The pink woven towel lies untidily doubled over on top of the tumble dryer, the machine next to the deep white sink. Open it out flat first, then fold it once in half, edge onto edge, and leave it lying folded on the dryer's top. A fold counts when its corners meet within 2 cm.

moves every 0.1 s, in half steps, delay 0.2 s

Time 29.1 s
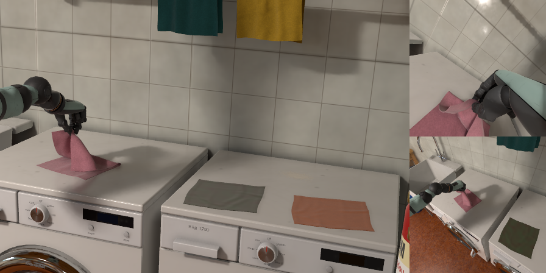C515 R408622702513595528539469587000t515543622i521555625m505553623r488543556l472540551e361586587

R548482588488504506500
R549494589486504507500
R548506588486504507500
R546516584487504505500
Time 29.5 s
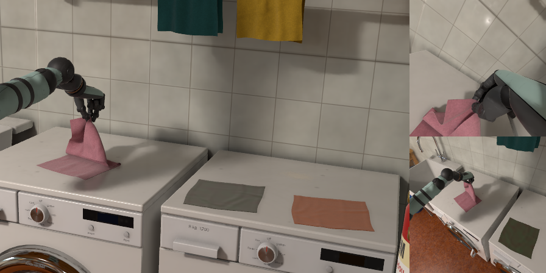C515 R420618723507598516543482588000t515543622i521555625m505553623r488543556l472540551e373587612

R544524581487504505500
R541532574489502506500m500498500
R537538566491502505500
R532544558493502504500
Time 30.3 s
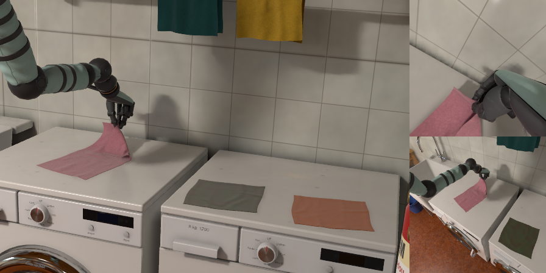C515 R435633750501600502547498588000t515543622i521555625m505553624r488543556l472540551e390574649

R507542514
R504540507500500500500
R504530507
R502516504
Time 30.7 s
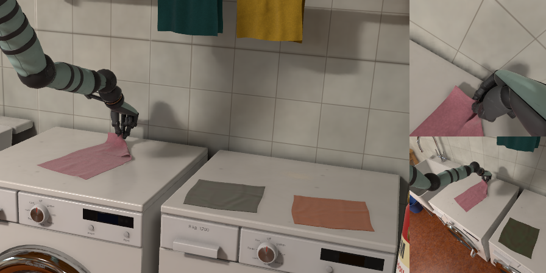C515 R436643753500600500547500588000t515543622i521555625m505553624r488543556l472540551e393569656

hold
hold
hold
hold
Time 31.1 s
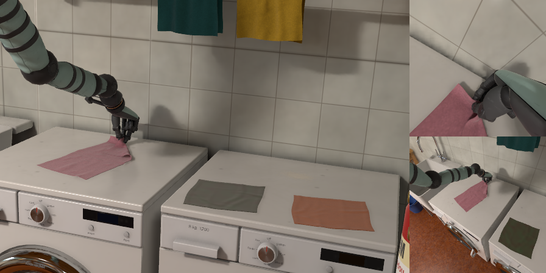C515 R437645754500600500547500588000t515543622i521555625m505553624r488543556l472540551e393568657

hold
hold
Rt500502500i500498499m500501500r500499503l500499503
Rt500495501i500502500m500505501r500498508l500499504
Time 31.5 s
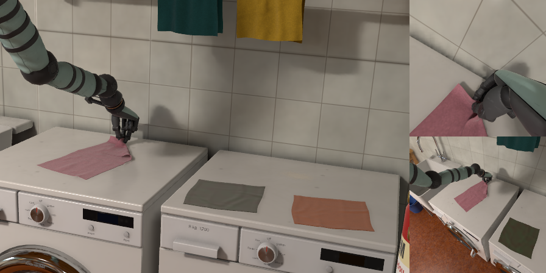C515 R437645754500600500547500588000t515543622i521555625m505553624r488543556l472540551e393568657

Rt500491502i500505501m500507502r500499507l501497506
Rt500490502r500499506l500498506
Rt500494501r500499504
Ri500502500m500502500
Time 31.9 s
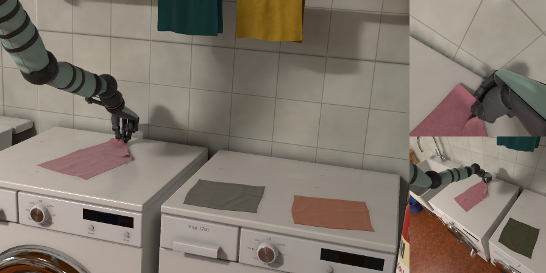C515 R437645754500600500547500588010t515534624i522560626m505559626r489541564l473537558e393568657

Rt500497500i500503500m500503500
Rt500498500
hold
hold
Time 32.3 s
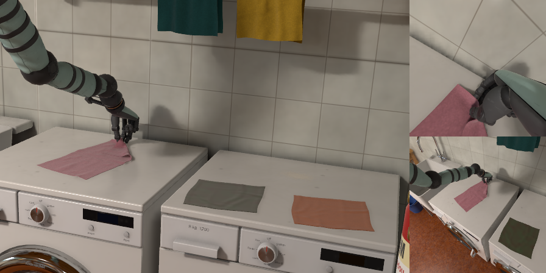C515 R437645754500600500547500588016t515531625i522562626m505562626r489540566l473537559e393568657

hold
Rt500498500i500501500m500502500
Rt500497500i500503500m500503500
hold
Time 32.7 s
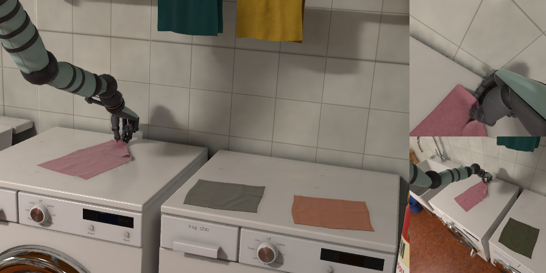C515 R437645754500600500547500588018t515530625i522563626m505564626r489540566l473537559e393568657

hold
hold
hold
Rt500498500i500501500m500502500
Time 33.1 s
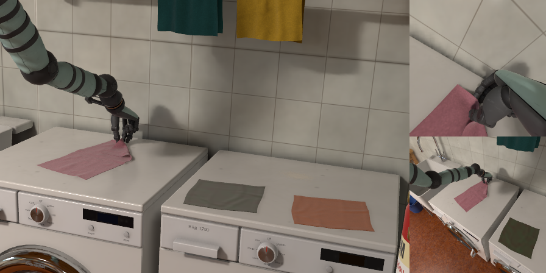C515 R437645754500600500547500588022t515528625i522566626m505565626r489540566l473537559e393568657

Rt500497500i500502500m500503500
hold
hold
hold
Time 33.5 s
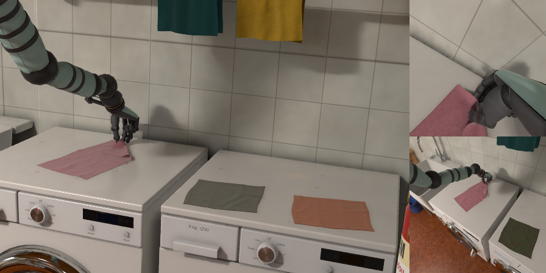C515 R437645754500600500547500588027t515526625i522568626m505568626r489540566l473537559e393568657

hold
R500496500t500499500i500502500m500501500
R500480500
R502466499
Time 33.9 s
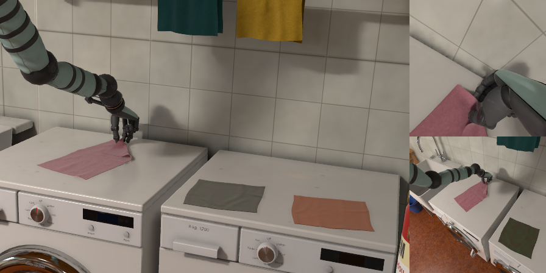C515 R437645754500600500547500588028t515525624i522568626m505569626r489540566l473537559e393568657

R503458494498502501500t500498500i500502500m500502500
R507456483500504500500t500500499i500499500m500500499
R513462464502512499500t500501500
R520472447502518499500t500501500
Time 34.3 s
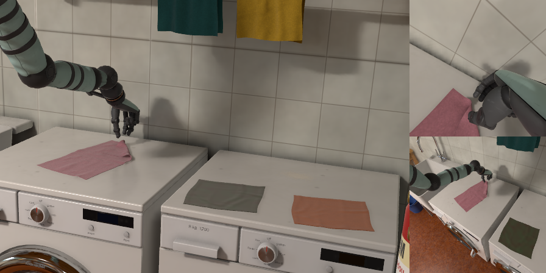C515 R438635751500600501550499587030t515524624i522570626m505570625r489540566l473537559e392571653

R522478439501520497500t500504500i500497499m500498500r500500499
R524478438501520497500t500500501m500500501r500499500
R523478436502520499500t500503500i500496499m500497500r500499500
R526478432502522499500t500504500i500496500m500495500r500500501
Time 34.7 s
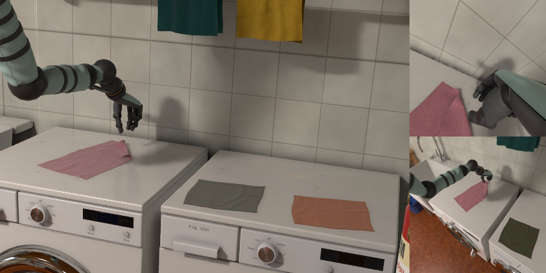C515 R442630739502600502561497579026t515527624i522567625m505568625r489540566l473537559e388578643

R527478430501522497500t500505500r500501500
R523480441501520497500t500501500i500501501m500499500
R511490469t500506498i500499499m500498499r500500499l500501499
R503498494t500501500i500499500m500498500r500499500l500501500
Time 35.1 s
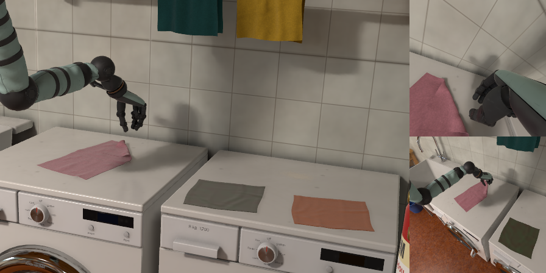C515 R448625724503600504573495568019t515530625i522564625m505564625r489540566l473537559e384582634

R501500502t500504499i500498499r500500499
Rt501506498i500497499m500497499r500501498l500500499
R498504501t500499500i500501500m500500501r500500501l500500501
R500514500t500498501m500499500r500500501e500514500
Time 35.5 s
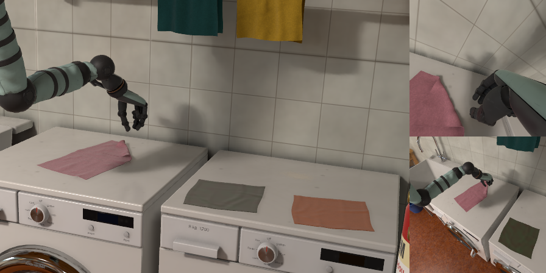C515 R448625724503600503574495568012t515535623i522562624m505562625r489540565l473538559e384582634

R500528500t500501500i500500501m500498499r500499500l500500499e500530500
R500534500t500497501i500500501m500501500r500500501l500499500e500536500
R500526500t500498501r500500501e500528500
R500512500m500502501r500500501l500500501e500514500
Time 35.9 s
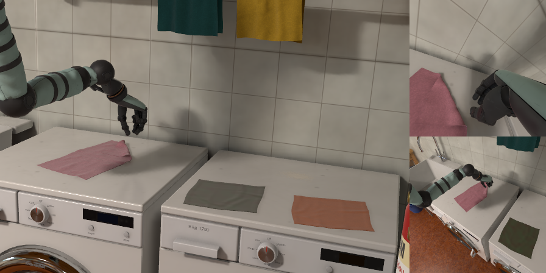C515 R448630724503600503573495568012t515535623i522562625m505560624r489540565l473538559e384587634

Ri500499500
hold
hold
hold
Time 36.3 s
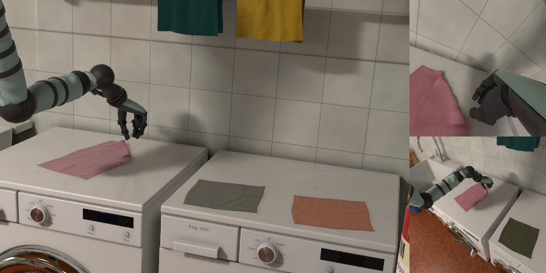C515 R448632724503600503573495568016t515532625i522562626m505562625r489540566l473538560e384589634

R477504508502516499500t500499500i500501500m500501500
R455508512501530497500
R442510514501534497500t500498500i500502500m500501500
R445512511501534497500t500499500i500501500
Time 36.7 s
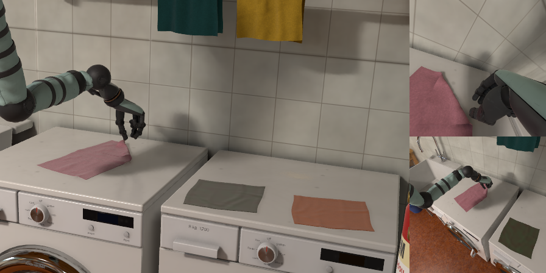C515 R443633725505600504580494559017t515531625i522563626m505563625r489540566l473538560e381588637

R443512512499534498500t500498500i500502500m500501500
R444512514499534498500t500499500i500501500
R450520513499532498500t500498500i500502500m500502500
R459532508499526498500i500501500
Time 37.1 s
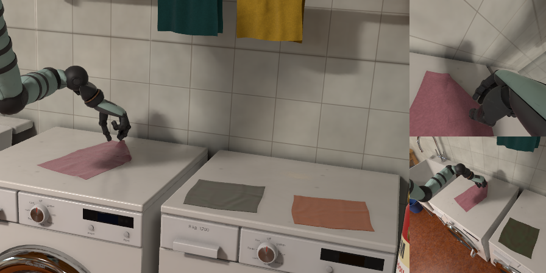C515 R431635728507600503593492537020t515529625i522564626m505564625r489540566l473538560e375585646

R476540506499516498500
R492544502
R500538500
R500528500
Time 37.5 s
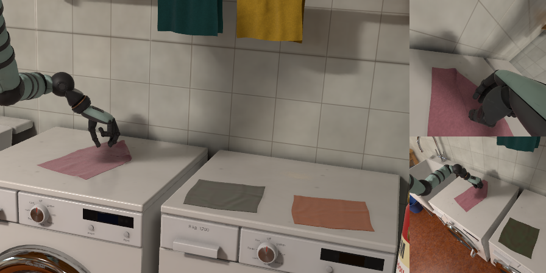C515 R425645729509600502597491524022t515528625i522565626m505566625r489540566l473538560e372582651

R500514500
Rt501500500
hold
Rt502500500
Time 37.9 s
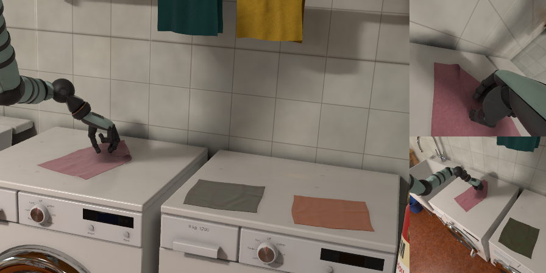C515 R425646729508600502597492524022t514528624i522565626m505566625r489540566l473538560e372582651

Rt502499500i500501500m500501500
R503508496500500500500t502497500i500503500m500502500
R506508499t503498500i500502500
R506508499499500503500t503494500i500504500m500504500
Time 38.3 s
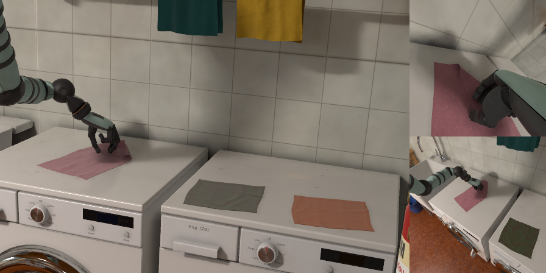C515 R426646729508600502597492524024t514528624i522566626m505566625r489540566l473538560e372582651

R506508499t503497501i500501500m500502500
R506506499t503493501i500504500m500504500
R506506499500500500500t503496501i500502500m500502500
R506508499t503493500i500505500m500505500
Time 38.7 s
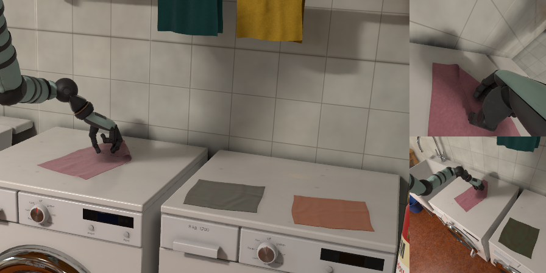C515 R427646730506600502597494524034t514522624i523570626m505571625r489540566l473538560e373582652

R504508500500500500500t503497500i500501500m500501500
R504508500t503495500i500504500m500504500
R504506500498500501500i500502500m500502500
R506506499t504494500i501505500m500505500
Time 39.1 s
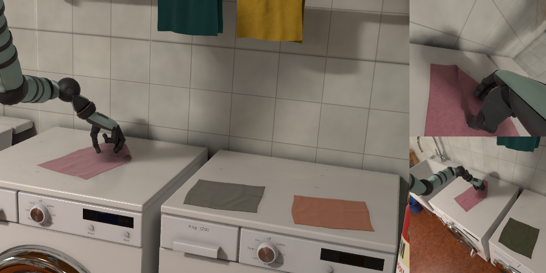C515 R428646730505600502597495524041t515517624i523573626m505573625r489540566l473538560e374582652

R506506499t503497501i500502500m500502500
R504506498t502495501i500505500m500504500
R504506498t502498501i500502500m500502500
R504508500t502495500i500505500m500505500
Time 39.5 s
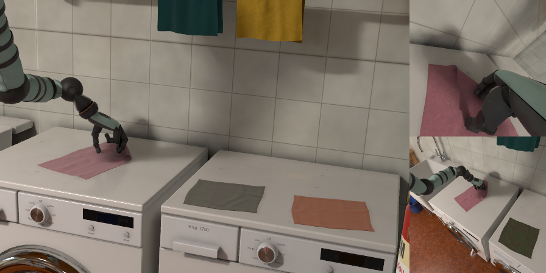C515 R430646730504600501597496524051t516512624i523578626m505578625r489540566l473538560e375581653

R504508500t501497500i500502500m500502500
R504508498500500500500t501495500i500505500m500505500
R505506497t501497500i500503500m500503500
R505506497t501495500i501505500m500506500
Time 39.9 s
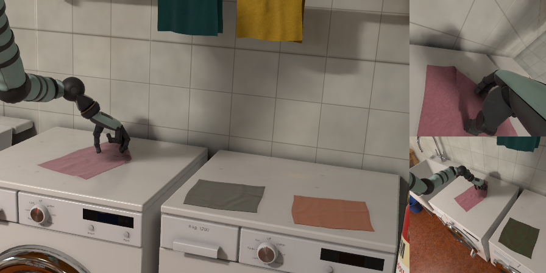C515 R431646731503600501597497525059t516508624i524582626m505582625r489540566l473538560e376581653

R504506498i500503500m500503500
R506506499t501495500i500505500m500505500
R506506499i500503500m500503500
R504506498t501494500i501505500m500505500
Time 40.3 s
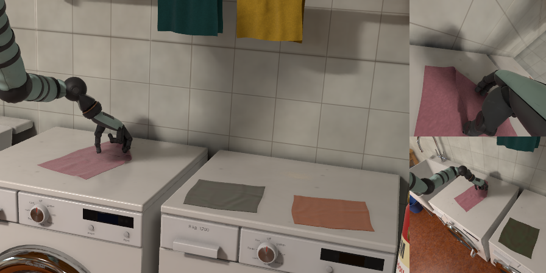C515 R432646731503600501597497524070t516502624i524587626m505587625r489540566l473538560e377580654

R504506498t500497500
R505506497t500494499i501506500m500506500
R505506497t500496500i500503500m500503500
R504504498t500494500i501505500m500506500
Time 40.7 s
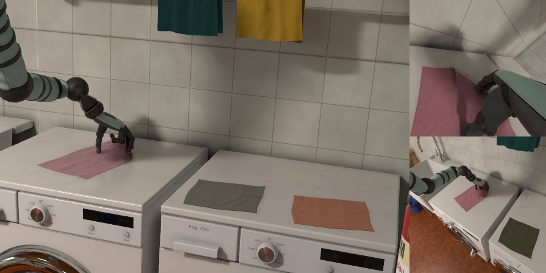C515 R434647731503600501597497524083t516496624i525594626m505594626r489540566l473538560e377580654

R504504500t500497500i500502500m500503500
R506504499t500495499i500505500m500505500
R505506497t500497499m500504500
R505504497500500500500t500495498i501506499m500507499
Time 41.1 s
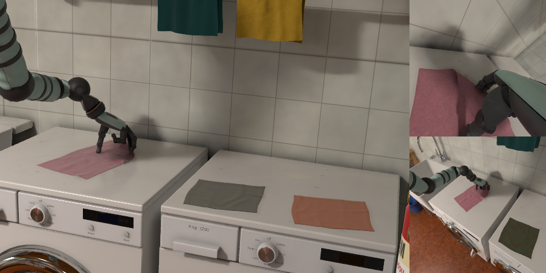C515 R435647732503600501597497524092t516491624i525598626m505598626r489540566l473538560e378580655

R505502497t499494498i501506499m500507500
R504488498m500506500
R503468501t499501500i500498500m500498500
R505456502t500506502
